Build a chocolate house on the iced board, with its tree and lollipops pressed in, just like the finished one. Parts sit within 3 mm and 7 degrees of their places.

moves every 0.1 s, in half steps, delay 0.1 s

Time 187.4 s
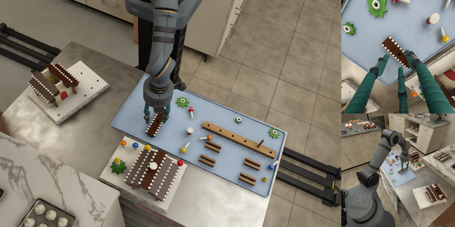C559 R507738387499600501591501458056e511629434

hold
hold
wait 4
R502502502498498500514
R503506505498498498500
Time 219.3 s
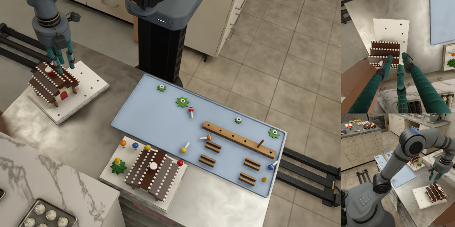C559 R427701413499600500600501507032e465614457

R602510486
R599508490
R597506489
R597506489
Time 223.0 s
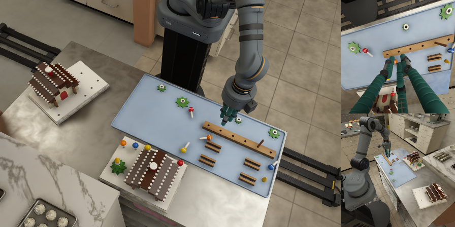C559 R575725379500600500600500506022e563620430

B499560500
B500554500
B500546500
B500537500
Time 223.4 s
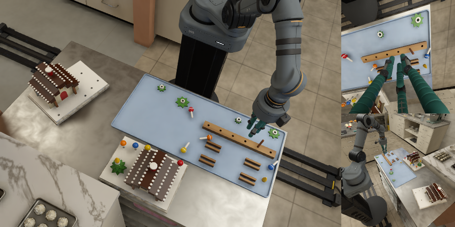C559 R600725367499600500600500507022e592620417

B500527500
B500516500
hold
hold
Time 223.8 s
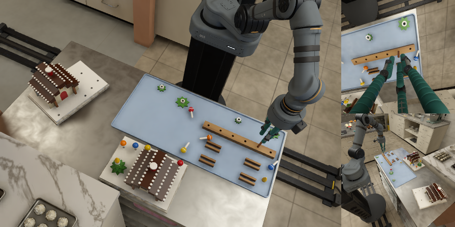C559 R607725364499600500600501506022e599620414

hold
hold
hold
hold
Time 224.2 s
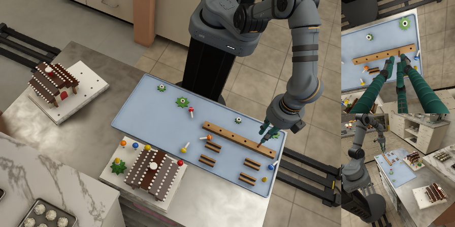C559 R607725364500600500600500506022e598620414

hold
hold
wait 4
R502508500
R504518499
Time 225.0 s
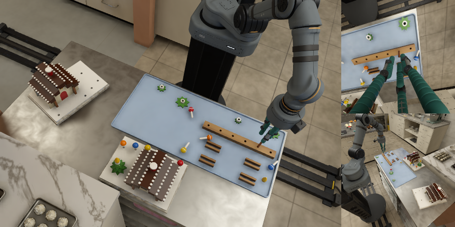C559 R607724364500600500600500506022e599620414

R506524499
R504526499
R502528500
R500526500
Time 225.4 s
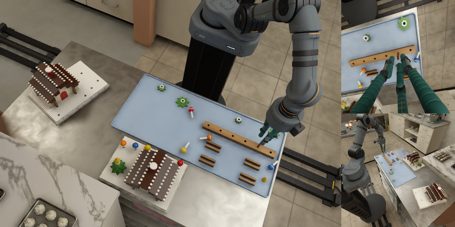C559 R608730364500600500600500507022e600623411

R500524500
R500520500
hold
hold
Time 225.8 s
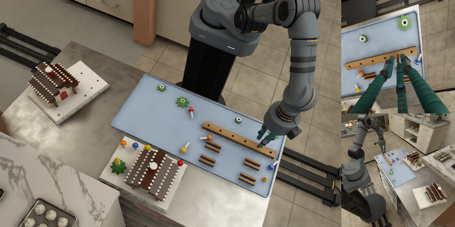C559 R608735364500600500600500506022e600624410

hold
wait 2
R498502500
hold
hold
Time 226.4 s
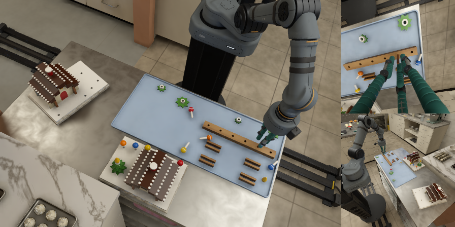C559 R608735364500600500600500507022e600624410

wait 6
R500500500500500500478
hold
hold
hold
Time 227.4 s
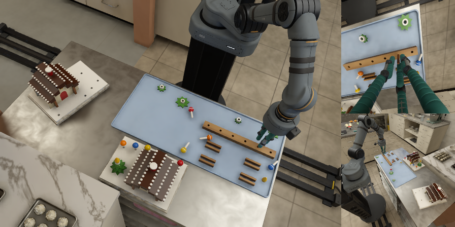C559 R608735364500600500600500506017e600624410

hold
hold
hold
hold
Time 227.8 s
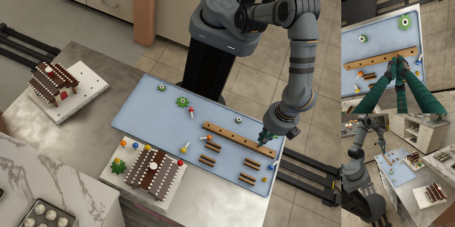C559 R608735364500600500600500506007e600624410

hold
hold
hold
hold
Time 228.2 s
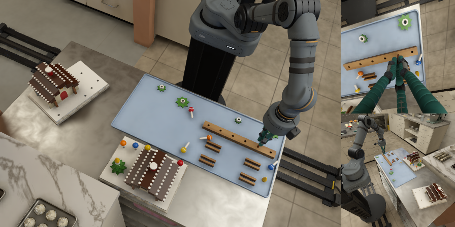C559 R608735364500600500600500506006e600624410

hold
hold
hold
hold
hold
